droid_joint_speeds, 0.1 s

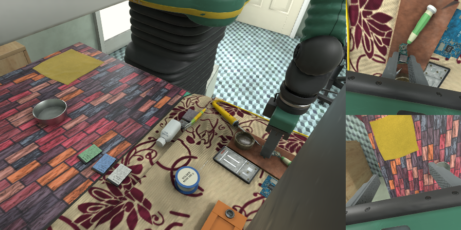R joints -1 15 2 113 -1 52 2, 443 -183 247, 0 0 -100, 0 100 0, 110. L joints 69 53 21 106 -38 28 -111, 321 530 20, 0 0 -100, 100 1 0, 23. Torso joints 630. Camera 779 523 478, -62 -38 -69, -57 82 5

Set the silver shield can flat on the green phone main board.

[0.00, 0.00, 0.00, 0.00, 0.00, 0.00, 0.00, 0.00, 0.05, -0.10, 0.06, 0.04, 0.04, 0.07, -0.04, 0.79, 0.000]
